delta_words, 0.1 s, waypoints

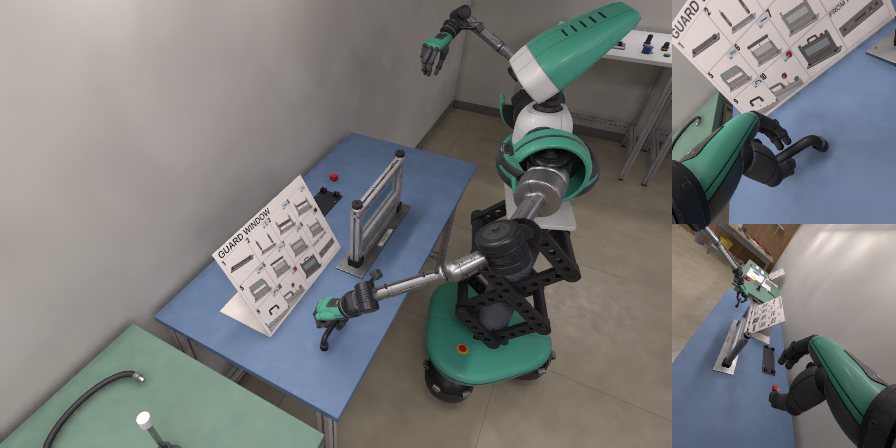R 343 578 1516, -19 97 -18, -69 -26 -67, 44, tips 15 17 124, 23 76 126, 6 76 125, -10 40 66, -21 39 60. L -22 982 707, 0 100 0, 88 0 -48, 21, tips 16 -31 123, 23 -67 125, 6 -66 124, -10 -40 65, -21 -39 58. Base. Camera 1791, -1 65 76, 100 1 0

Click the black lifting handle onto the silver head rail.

R open 1t499500500i500500500m500500500r500500500l500500500 L right 0 cw 1 open 8t499504501i500501501m500499501r499500500l501500501 B500500500
